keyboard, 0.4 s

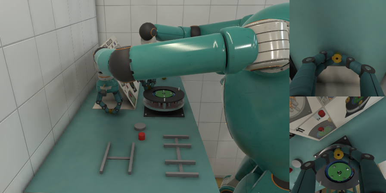R 13 359 962, 0 100 0, 53 0 85, 17, tips 0 -17 145, 12 17 146, -12 16 146. L -145 433 872, 5 100 9, -99 4 11, 15, tips 0 17 144, 12 -15 146, -12 -16 145. Base. Camera 452, 0 39 92, 100 0 0

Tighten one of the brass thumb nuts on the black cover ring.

R> d1 f1 q34 z8 thumb 0 -9 2 index 0 8 1 middle 0 6 1 L> x14
